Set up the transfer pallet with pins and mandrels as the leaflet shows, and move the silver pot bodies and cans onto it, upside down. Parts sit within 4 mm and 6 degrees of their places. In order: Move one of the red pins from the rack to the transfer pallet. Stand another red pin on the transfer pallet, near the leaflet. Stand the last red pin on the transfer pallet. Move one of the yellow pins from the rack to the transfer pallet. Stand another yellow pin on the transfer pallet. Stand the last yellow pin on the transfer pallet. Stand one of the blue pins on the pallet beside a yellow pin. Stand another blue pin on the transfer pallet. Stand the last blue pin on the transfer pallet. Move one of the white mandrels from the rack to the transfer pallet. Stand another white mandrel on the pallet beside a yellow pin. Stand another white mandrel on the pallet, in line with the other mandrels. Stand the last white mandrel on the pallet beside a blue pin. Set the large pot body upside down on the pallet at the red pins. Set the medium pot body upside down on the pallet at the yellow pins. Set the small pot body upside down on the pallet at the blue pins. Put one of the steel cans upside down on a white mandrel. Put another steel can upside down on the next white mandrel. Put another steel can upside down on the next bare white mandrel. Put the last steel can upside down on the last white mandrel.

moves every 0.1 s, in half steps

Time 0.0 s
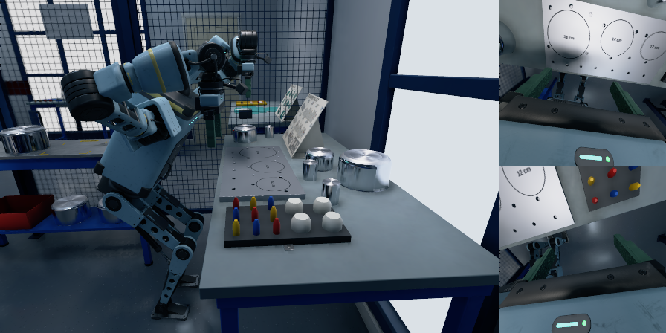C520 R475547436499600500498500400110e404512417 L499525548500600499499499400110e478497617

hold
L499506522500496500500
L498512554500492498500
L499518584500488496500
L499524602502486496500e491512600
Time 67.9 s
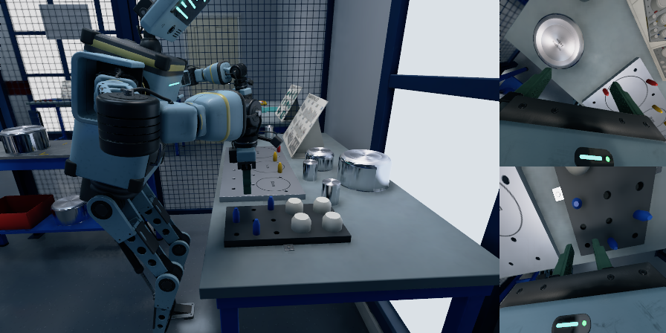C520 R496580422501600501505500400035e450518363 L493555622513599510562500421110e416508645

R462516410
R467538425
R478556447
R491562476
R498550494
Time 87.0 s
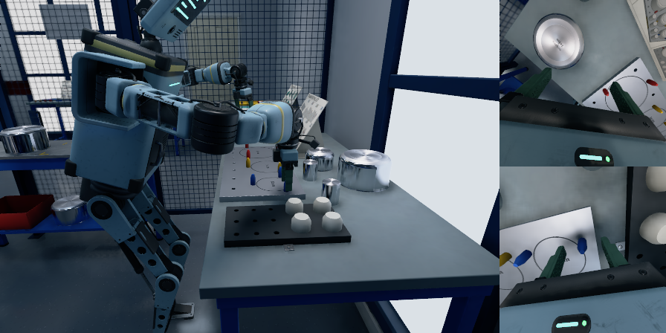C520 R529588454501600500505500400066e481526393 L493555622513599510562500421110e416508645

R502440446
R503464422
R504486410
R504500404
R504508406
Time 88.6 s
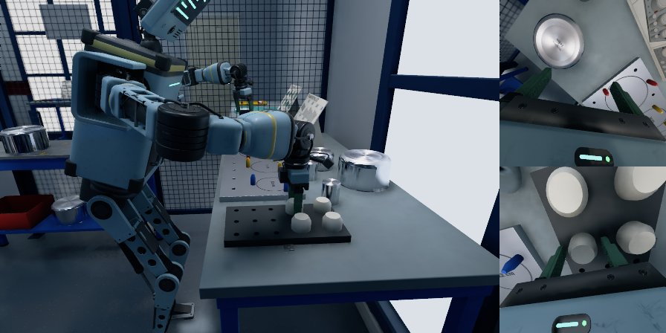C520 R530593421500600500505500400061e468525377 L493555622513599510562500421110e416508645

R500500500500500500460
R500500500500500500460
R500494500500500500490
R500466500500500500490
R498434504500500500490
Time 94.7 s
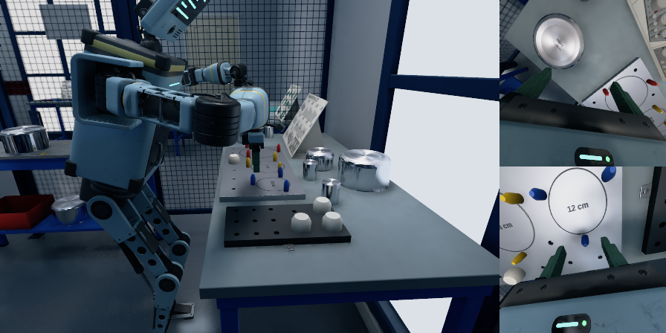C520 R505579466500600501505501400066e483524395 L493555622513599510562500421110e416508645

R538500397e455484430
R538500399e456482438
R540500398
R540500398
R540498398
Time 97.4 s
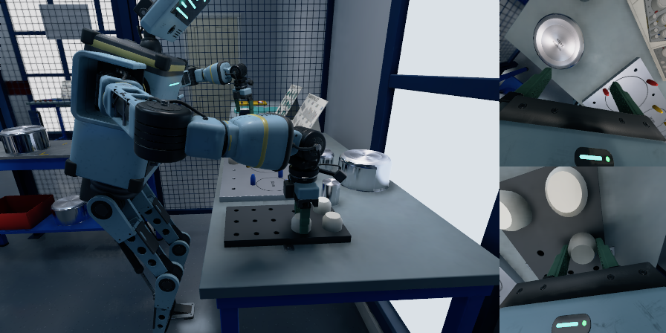C520 R531594399500600501505501400048e461524371 L493555622513599510562500421110e416508645

R500448502e498476494
R493422516e494466492
R483416537
R472434563
R461466587
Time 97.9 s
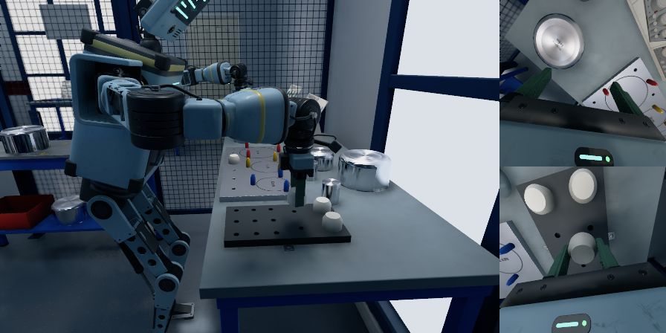C520 R528576406501600500505500400048e460517369 L493555622513599510562500421110e416508645

R454490598
R454498602
R454500604e529500523
R452500604
R454500602
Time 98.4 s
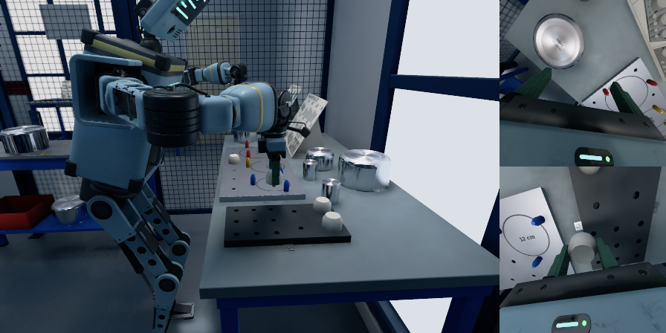C520 R515575434500600500505500400048e466518374 L493555622513599511562500421110e416508645

R454500602
R454500602
R452500602500500500500e548504556
R452500602e550502562
R454500602e549504570
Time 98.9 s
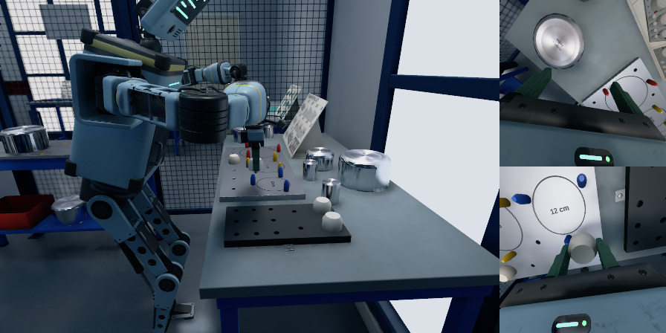C520 R502575461501600500505500400048e479520388 L493555622513599511562500421110e416507645

R454500602e549508578
R454498602e545508584
R452500602e540510590
R452500602e536508596
R454508600e530512599
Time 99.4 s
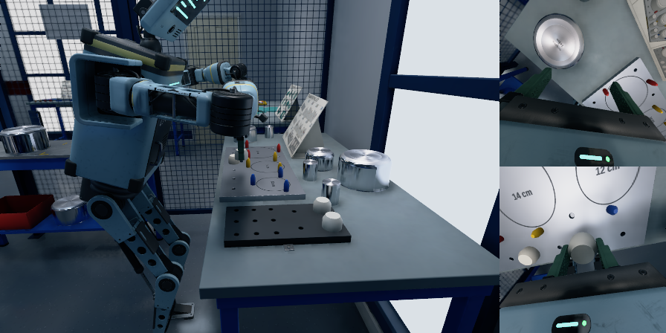C520 R490575489500600500505500400048e490522412 L493555622513599511562500421110e416507645

R456518596e522516599
R465534575
R480550541
R495546514
R500526502
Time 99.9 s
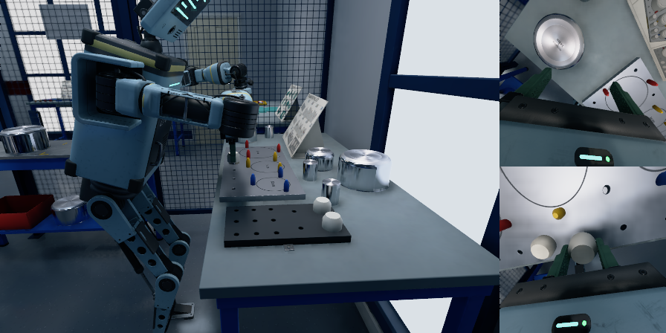C520 R482584505500600500505500400048e493528429 L493555622513599510562500421110e416508645

hold
hold
hold
hold
R500512498
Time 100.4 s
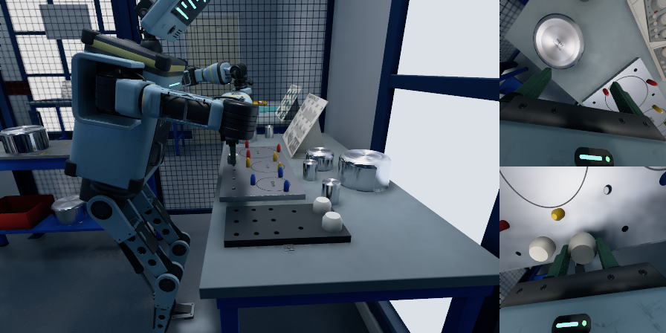C520 R482585505500600500505500400048e493529428 L493555622513599510562500421110e416508645

R498522498
R498526500
R500526500
R500524500
R498522500
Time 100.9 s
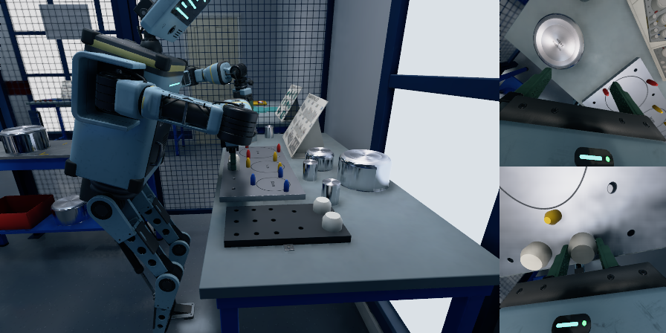C520 R482592505500600500505500400048e492533428 L493555622513599510562500421110e416508645

R500514500
hold
hold
hold
R500502500500500500518
hold
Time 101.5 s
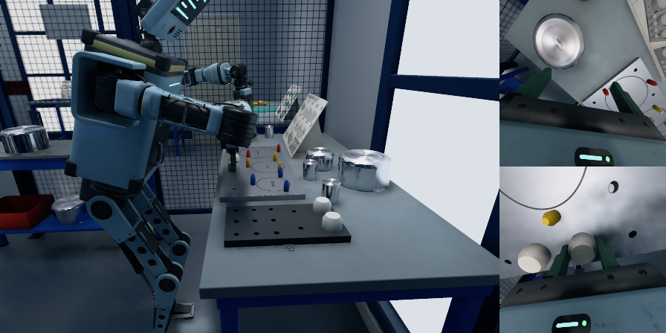C520 R482593505500600500505500400055e492534428 L493555622513599510562500421110e416508645

hold
hold
R500478498
R502442494e508464494
R519428477e507452474
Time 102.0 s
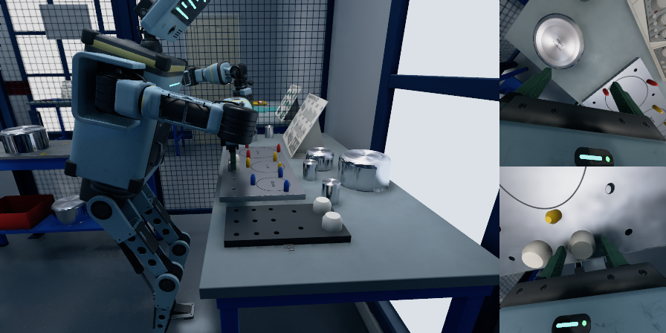C520 R482588504500600500505500400066e492530428 L493555622513599510562500421110e416508645

R542442450
R561466424
R568486413
R572496413
R572500413
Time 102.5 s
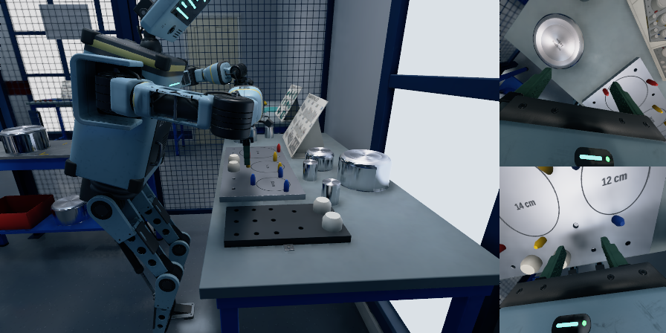C520 R498579485500600500505500400066e489524409 L493555622513599510562500421110e416508645

R571500413
R572500411e472486441
R572500411e474484449
R574500411e476488455
R572502413e479494463
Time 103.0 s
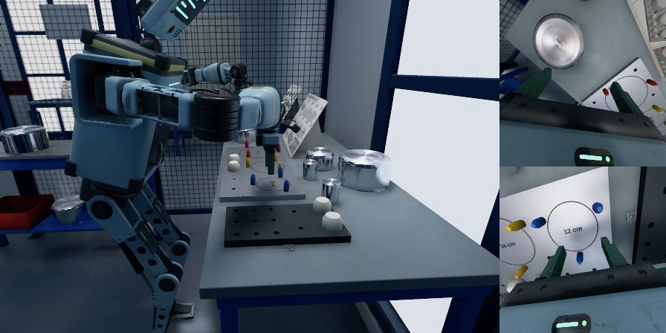C520 R517580461500600500505500400066e482521393 L493555622513599510562500421110e416508645

R572498413e483494471
R572498413e485494477
R572498413e489494486
R572500413e496496494
R572500411e502496500
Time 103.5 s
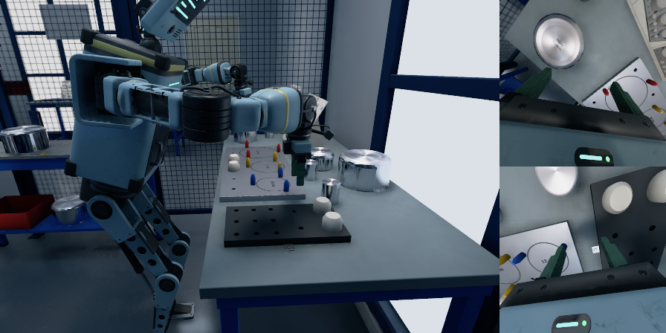C520 R537579438500600501505501400066e478519388 L493555622514599510562500421110e416507645

R567514417e506502506
R561532426
R542556448
R521566477
R506556498
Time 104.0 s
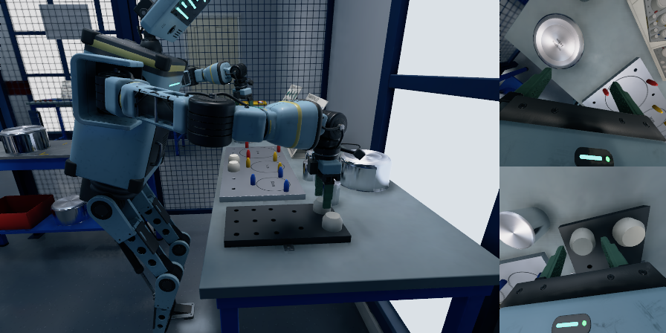C520 R550590421500600501505501400066e480524391 L493555622513599511562500421110e416508645

R500530504
R500508502
hold
hold
hold
R500500500500500500460
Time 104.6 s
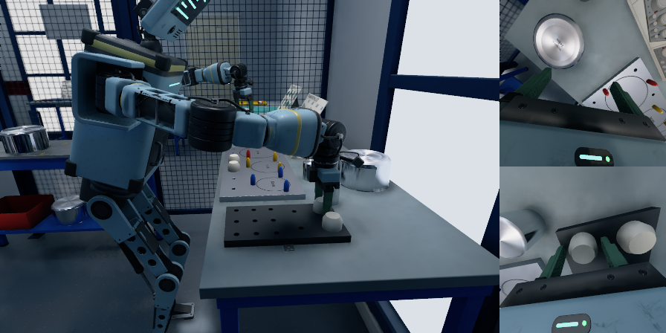C520 R550594422501600500505500400066e480525391 L493555622513599510562500421110e416508645

R500500500500500500460
R500500500500500500460
R500500502500500500460
R500500500500500500490
R500500500500500500490
R500482500500500500490
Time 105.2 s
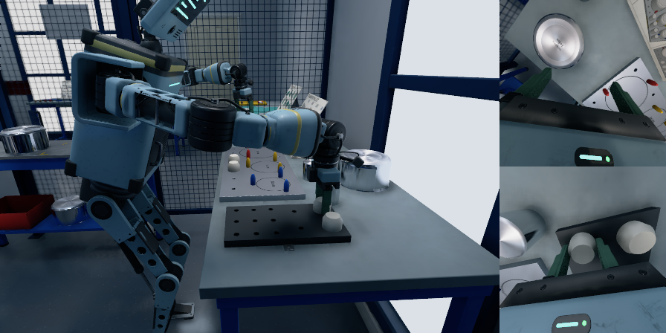C520 R550593422501600500505500400048e480525391 L493555622513599510562500421110e416508645

R498450500
R490424508
R471416523e491460480
R450432544e487466477
R431464563e487484479
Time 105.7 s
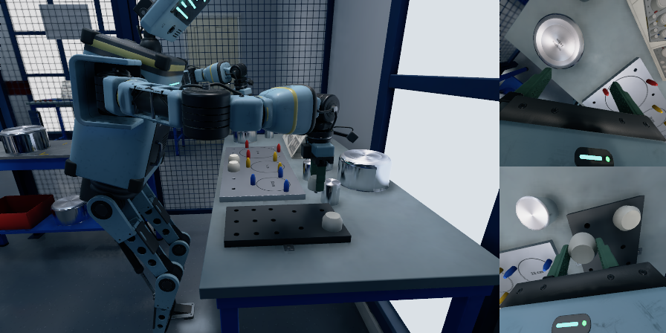C520 R545576427501600500505500400048e478518387 L493554622514599510562500421110e416507645

R421492571e489498484
R419500573
R419498575
R417502577
R417502577
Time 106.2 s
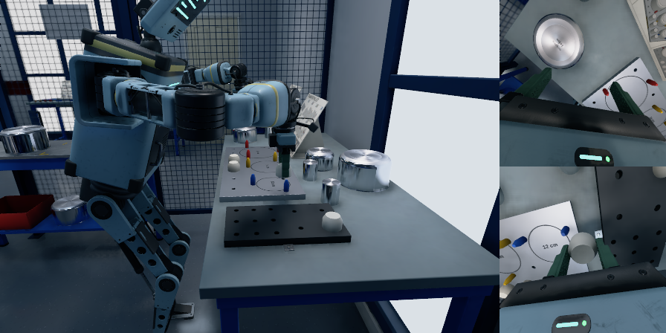C520 R523575446501600500505500400048e476518385 L493555622513599510562500421110e416508645

R419502575
R419500575e517502523
R419500575e523500531
R419500577e526504539
R417502577e528508547
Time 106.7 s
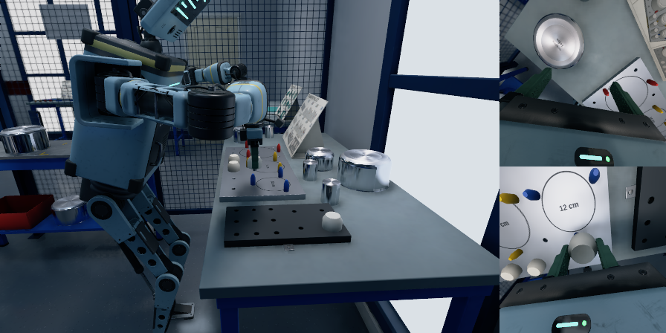C520 R501575466501600500505500400048e481519392 L493555622513599511562500421110e416508645

R419506575e530512553
R423518571e530518559
R440534554
R467548531
R488546512
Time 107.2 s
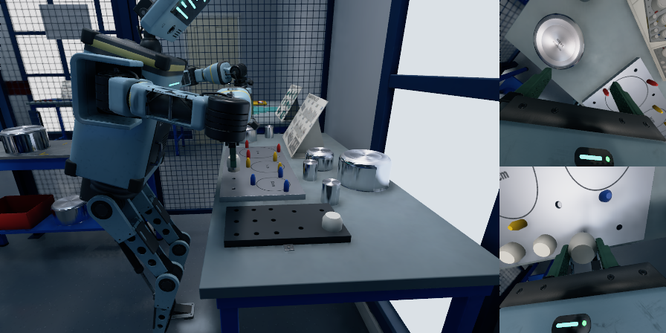C520 R483582482500600500505500400048e487525405 L493555622513599510562500421110e416508645

R498524502
R500506500
hold
hold
hold
R502512500
